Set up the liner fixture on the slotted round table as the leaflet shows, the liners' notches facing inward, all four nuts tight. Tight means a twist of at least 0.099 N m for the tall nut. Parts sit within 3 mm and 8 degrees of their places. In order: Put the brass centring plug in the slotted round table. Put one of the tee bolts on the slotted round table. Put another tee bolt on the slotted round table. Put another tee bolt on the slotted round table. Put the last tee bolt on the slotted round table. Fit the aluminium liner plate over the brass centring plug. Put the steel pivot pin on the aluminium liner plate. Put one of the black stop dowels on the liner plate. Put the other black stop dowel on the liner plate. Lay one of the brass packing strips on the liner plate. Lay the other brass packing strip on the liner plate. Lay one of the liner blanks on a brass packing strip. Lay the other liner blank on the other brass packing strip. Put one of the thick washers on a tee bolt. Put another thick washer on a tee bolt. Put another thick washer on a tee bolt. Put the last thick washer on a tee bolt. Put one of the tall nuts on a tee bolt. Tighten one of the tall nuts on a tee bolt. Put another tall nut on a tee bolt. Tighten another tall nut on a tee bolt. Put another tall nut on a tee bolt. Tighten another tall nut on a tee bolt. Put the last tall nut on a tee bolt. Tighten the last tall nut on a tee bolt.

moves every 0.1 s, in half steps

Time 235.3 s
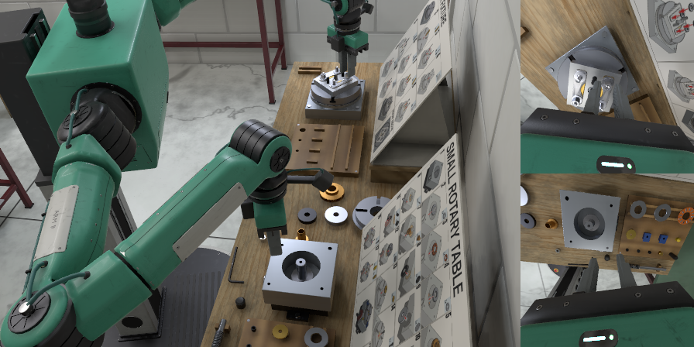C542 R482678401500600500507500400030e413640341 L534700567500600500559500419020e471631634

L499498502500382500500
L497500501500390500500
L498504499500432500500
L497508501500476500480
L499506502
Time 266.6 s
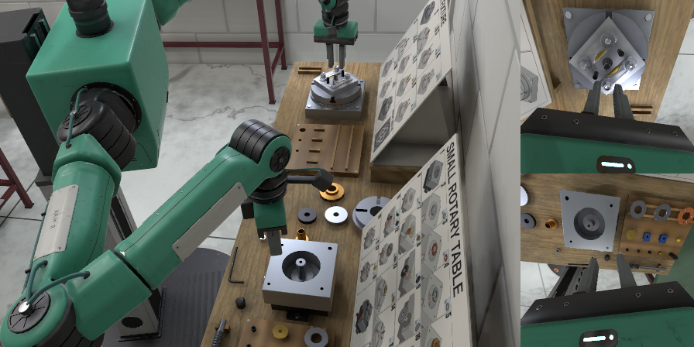C542 R482678401500600500507500400030e413640341 L528700578500600500407500537020e462634643

L499498502500382500500e504492495
L499498502501382498500
L499498502501382498500
L497498501500382500500
L497498501500382500500e503496497
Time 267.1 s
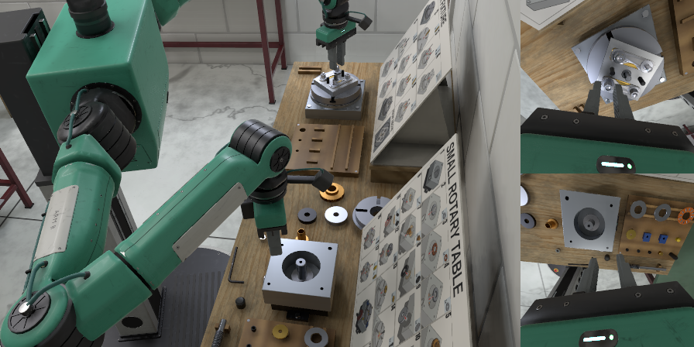C542 R482678401500600500507500400030e413640341 L528700578500600501432500427020e463634643

L497500501500382500500
L497500501500384500500
L497500501500384500500e504494495
L497498501501382498500
L498498499501382498500
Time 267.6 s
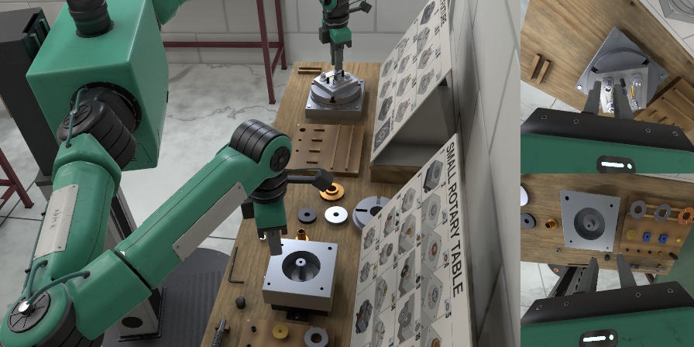C542 R482678401500600500507500400030e413640341 L528701578499600500523501403020e463632642

L498500499500384500500
L497500501500382500500
L497498501500382500500e504494495
L497498501500392500500
L497502501500432500500
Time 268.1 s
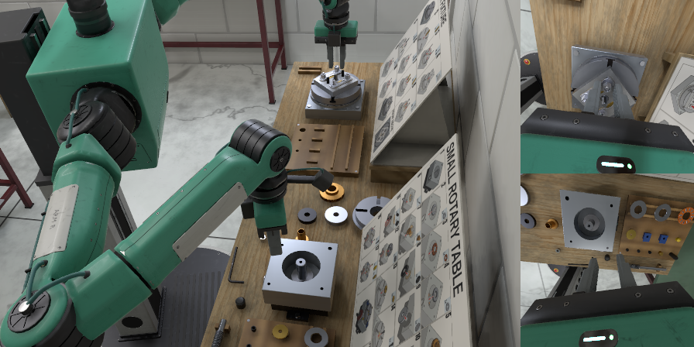C542 R482678401500600500507500400030e413640341 L528701578499600500599501484020e463631642

L497506501500474500480
L499506502
hold
hold
hold
hold
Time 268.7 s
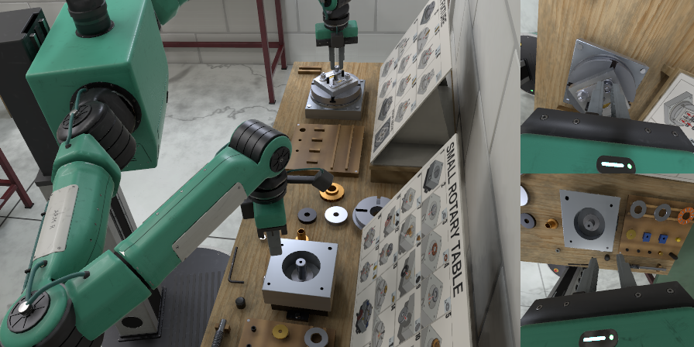C542 R482678401500600500507500400030e413640341 L528702578499600500600501496012e463632642

L497500501500550500500
L497500501500598500500e503502497
L497500501500616500500
L496500500500618500500
L496500500500618500500e499504502
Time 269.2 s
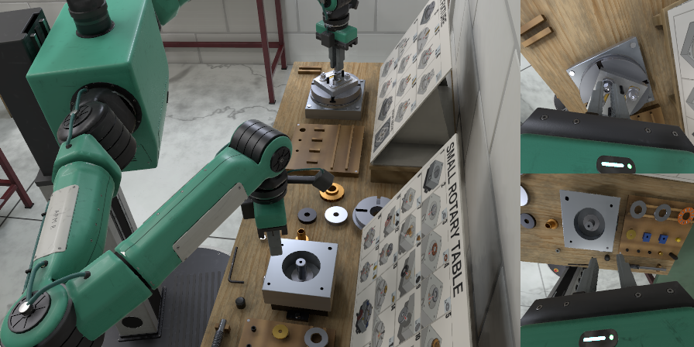C542 R482678401500600500507500400030e413640341 L528702578500600501559501419012e463633642

L497500503500618500500
L497500503499618502500e503502497
L497500503499616502500
L498500504500618500500
L498500504500618500500e503502497
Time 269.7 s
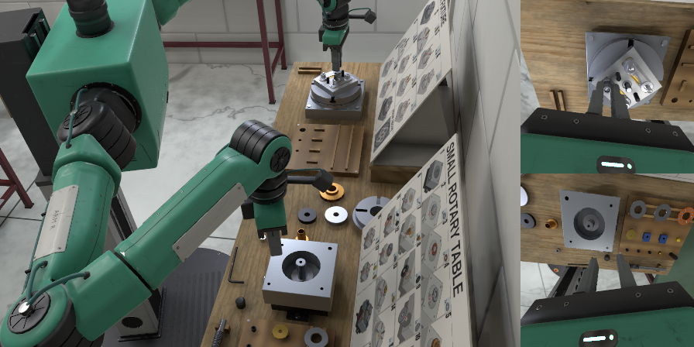C542 R482678401500600500507500400030e413640341 L528702577500600500455501411012e463634642

L497500503500618500500
L497500503500618500500
L496500505500618500500e500502500
L496500505500618500500
L498500506502618501500
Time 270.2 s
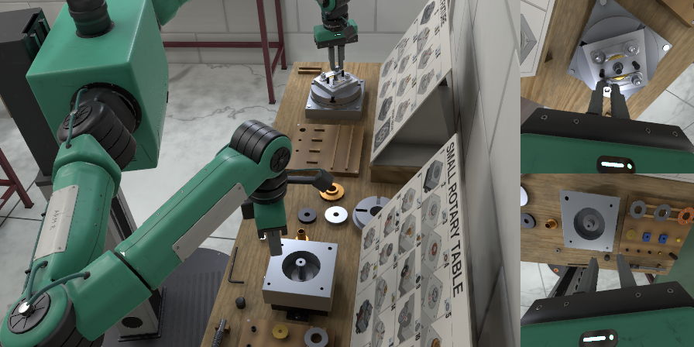C542 R482678400500600500507500400030e413640341 L528702577501600500400501499012e462634643

L498500504502618501500
L498500504500616500500e503502497
L498500504500616500500
L498500504500618500500
L498500504500618500500e503502497
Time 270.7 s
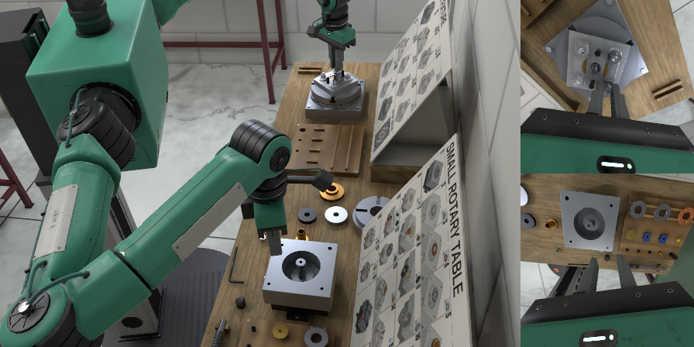C542 R482678401500600500507500400030e413640341 L528702577500600499452501588012e462635643

L498500504500618500500
L499500502501618498500
L499500502501618498500e503502497
L499498502501610498500
L499498502500568500500
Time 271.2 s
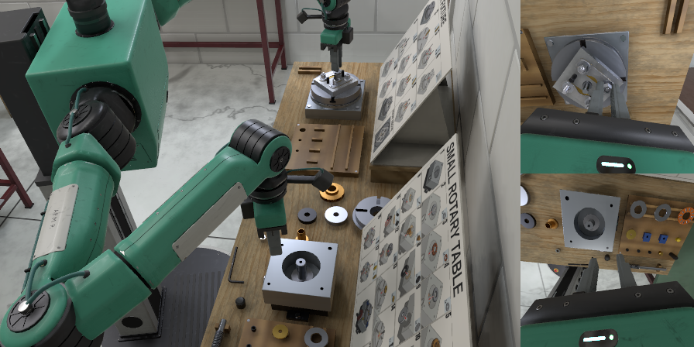C542 R482678401500600500507500400030e413640341 L528702578500600499551501586012e462636643

L499498502500526500500
hold
L500498500501500498500
L500498500501498498514
L500492500501500498508
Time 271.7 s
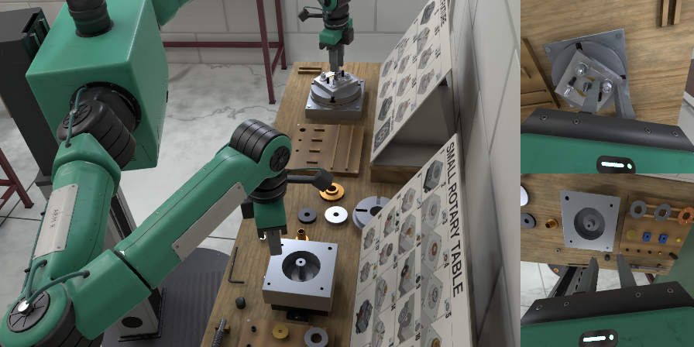C542 R482678401500600500507500400030e413640341 L528702578500600500555501584026e462636643

L497488501500492500500
L496490500500452500500
L497496501500408500500e501490498
L498500499500386500500
L498498499500382500500
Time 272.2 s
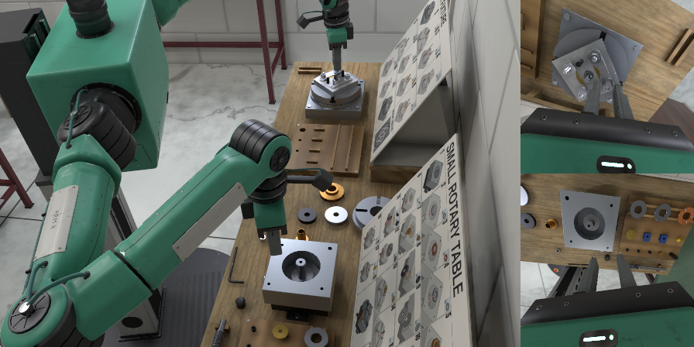C542 R482678401500600500507500400030e413640341 L528700577500600500502500600020e462634643

L496498500500382500500
L497498503500382500500
L499498502501382498500e500494500
L499500502501382498500
L497498501500382500500
